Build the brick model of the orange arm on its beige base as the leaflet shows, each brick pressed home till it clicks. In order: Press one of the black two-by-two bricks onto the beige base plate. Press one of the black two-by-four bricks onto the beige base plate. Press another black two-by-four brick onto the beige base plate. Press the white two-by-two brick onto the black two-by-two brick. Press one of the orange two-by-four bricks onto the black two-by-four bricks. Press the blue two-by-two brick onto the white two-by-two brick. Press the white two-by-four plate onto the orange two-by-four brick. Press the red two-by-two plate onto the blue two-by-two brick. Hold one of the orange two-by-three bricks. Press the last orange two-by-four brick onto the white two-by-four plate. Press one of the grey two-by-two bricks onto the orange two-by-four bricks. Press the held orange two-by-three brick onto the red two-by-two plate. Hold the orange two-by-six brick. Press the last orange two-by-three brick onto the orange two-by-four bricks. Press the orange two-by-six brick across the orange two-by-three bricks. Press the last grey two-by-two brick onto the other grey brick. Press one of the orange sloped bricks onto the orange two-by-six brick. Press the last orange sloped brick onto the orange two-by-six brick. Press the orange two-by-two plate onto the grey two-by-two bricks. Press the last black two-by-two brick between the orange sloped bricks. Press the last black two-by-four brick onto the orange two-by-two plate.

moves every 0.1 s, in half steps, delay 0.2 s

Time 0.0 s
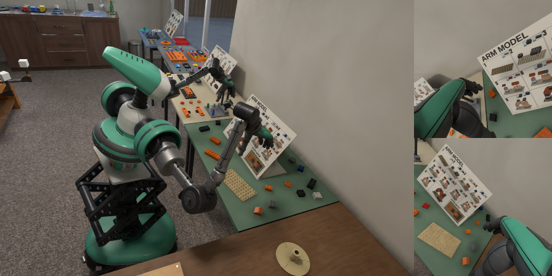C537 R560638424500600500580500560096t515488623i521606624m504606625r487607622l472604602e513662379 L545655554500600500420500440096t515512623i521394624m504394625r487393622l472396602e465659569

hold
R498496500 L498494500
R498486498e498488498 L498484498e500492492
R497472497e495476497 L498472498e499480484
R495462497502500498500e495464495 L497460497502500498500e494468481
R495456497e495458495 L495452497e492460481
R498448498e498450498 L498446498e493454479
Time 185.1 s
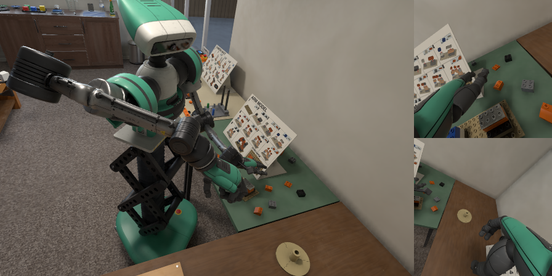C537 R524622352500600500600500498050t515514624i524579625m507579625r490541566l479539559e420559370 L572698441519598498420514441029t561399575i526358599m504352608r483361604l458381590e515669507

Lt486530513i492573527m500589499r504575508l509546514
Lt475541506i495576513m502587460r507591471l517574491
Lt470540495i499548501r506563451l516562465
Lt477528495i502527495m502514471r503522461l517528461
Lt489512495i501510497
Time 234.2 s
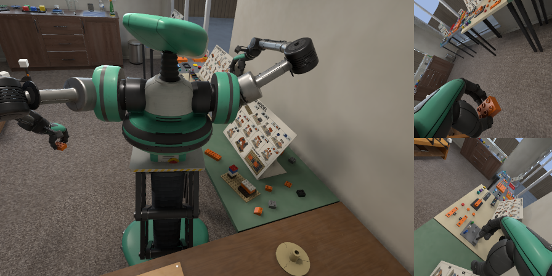C537 R550622561500600500449500586050t515514624i524579625m507579625r490541566l479539559e590559461 L353687455479598502477497403026t516474624i524434625m507434625r490457556l478458551e386583378

B500496528
B499497522
B499498517
B500498512
B500499507
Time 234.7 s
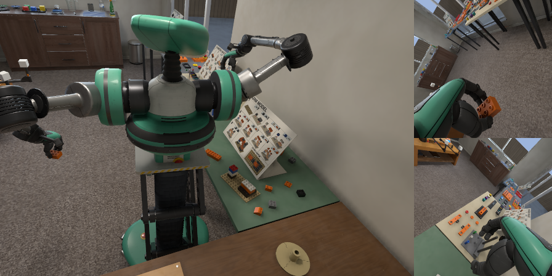C537 R541622567500600500442500581050t515514624i524579625m507579625r490541566l479539559e589559472 L354687444478598500486497401026t516474624i524434625m507434625r490457556l478458551e394583370

hold
hold
hold
R513502493500498500500
R530504485500496498500
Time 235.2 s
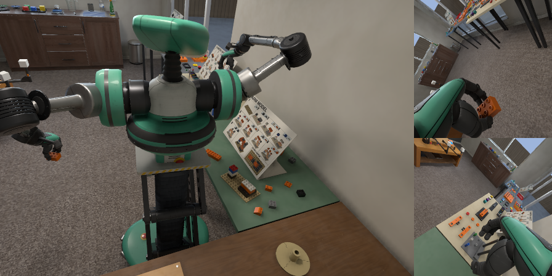C537 R540622567500600500441500581050t515514624i524579625m507579625r490541566l479539559e589559473 L354687443478598500486497401026t516474624i524434625m507434625r490457556l478458551e395583369

R547506480499494496500
R560508475501490496500
R577510469501488496500e523528456
R591514466501486494500
R599516465500486492500
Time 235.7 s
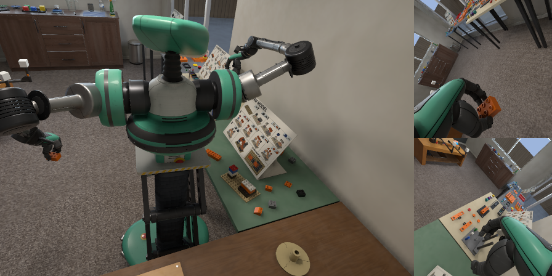C537 R556624560503600501435501576050t515514624i524579625m507579625r490541566l479539559e595565465 L354687443478598500486497401026t516474624i524434625m507434625r490457556l478458551e395583369

R598516463500486492500
R596514461501486494500e508518459
R594514461499484494500
R592514462500484492500
R594514461500486492500
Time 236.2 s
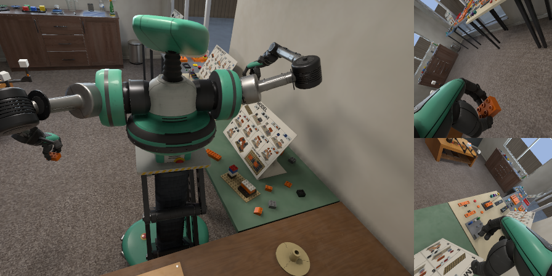C537 R582629550508600503425504566050t515514624i524579625m507579625r490541566l479539559e599572453 L354687443478598500486497401026t516474624i524434625m507434625r490457556l478458551e395583369

R596514461501486494500
R594516461501486494500e503514485
R594522461501486494500
R592524460501488494500
R585528459501492496500
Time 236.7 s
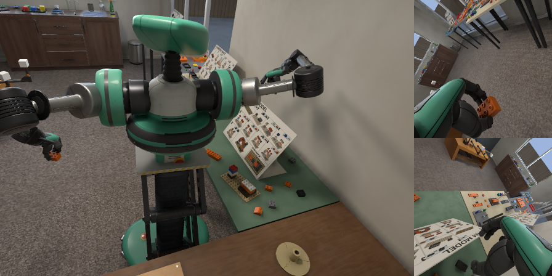C537 R605633541512599506418507557050t515514624i524579625m507579625r490541566l479539559e600577447 L354687443478598500486497401026t516474624i524434625m507434625r490457556l478458551e395583369

R581534456499494496500
R578540455e503512497
R575544457500498498500
R565550461
R552558466
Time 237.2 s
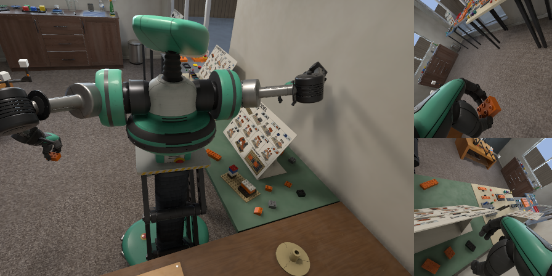C537 R629644528514599508415508552050t515514624i524579625m507579625r490541566l479539559e601582445 L354687443478598500486497401026t516474624i524434625m507434625r490457556l478458551e395583369

R538564476
R523568485
R510574490
R501576494e506516509
R497566497
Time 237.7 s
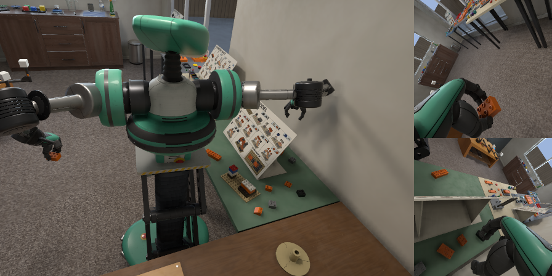C537 R636661523514599507415508552050t515514624i524579625m507579625r490541566l479539559e603589446 L354687443478598500486497401026t516474624i524434625m507434625r490457556l478458551e395583369

R498552498
R498538500
R500526500
R498514500
hold
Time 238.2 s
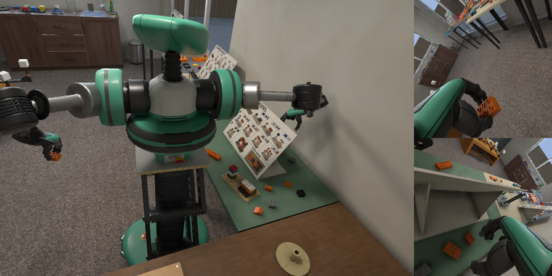C537 R636674522515599507415509552050t515514624i524579625m507579625r490541566l479539559e605593449 L354687443478598500486497401026t516474624i524434625m507434625r490457556l478458551e395583369

R500500500
hold
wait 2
R500516500 Lt503470489
R502534500
R502552502e504530511
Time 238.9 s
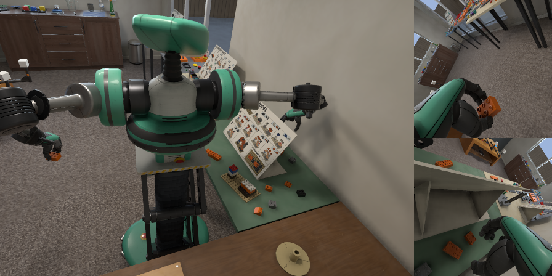C537 R636676522515599507415509552050t515514624i524579625m507579625r490541566l479539559e605593449 L354687443478598500486497401026t516474624i524434625m507434625r490457556l478458551e395583369

R500566502e504544509
R500572502
R502570500
R502564500e502530520
R500558502e501536516
